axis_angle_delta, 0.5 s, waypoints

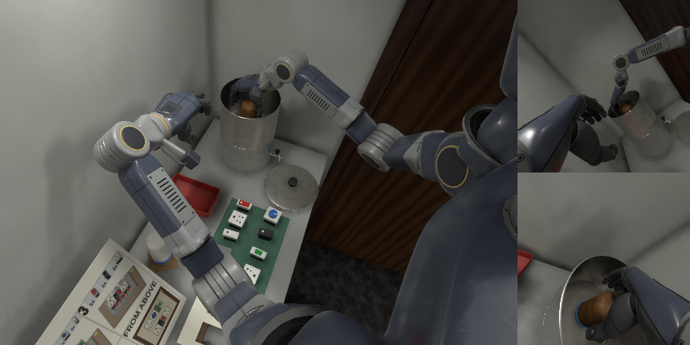R 640 -258 945, 0 0 -100, 99 14 0, 83, tips 15 -2 124, 21 95 126, 4 96 125, -13 96 121, -28 96 107. L 564 -27 1091, 19 -47 -87, -32 80 -50, 52, tips 15 -13 124, 21 -80 125, 4 -80 125, -12 -81 122, -28 -83 109. Base. Camera 131 269 1638, 37 -46 -81, -69 -72 9

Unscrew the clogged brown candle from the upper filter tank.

right position: 0.3 4.1 0.0; rotation: 0.01 0.05 1.00 2.9; gripper: 8.4; thumb: 0.0 0.0 0.0; index: 0.0 0.0 0.0; ring: 0.0 0.0 0.0; little: 0.0 0.0 0.0
left position: 0.0 0.0 0.0; rotation: -0.09 -0.04 1.00 0.6; gripper: 5.2; thumb: 0.0 0.0 0.0; index: 0.0 0.0 0.0; middle: 0.0 -0.1 0.0; ring: 0.0 0.0 0.0
base: 1.0 -0.6 -3.2
